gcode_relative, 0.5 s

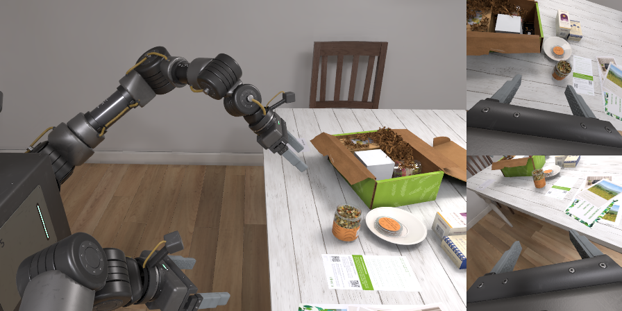R 510 -73 122, 62 54 -57, 66 -75 0, 96. L 717 281 184, 71 -2 -71, -2 -100 0, 88. Camera 588 -562 665, -4 87 -50, 100 4 -1

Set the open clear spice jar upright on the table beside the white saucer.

M2
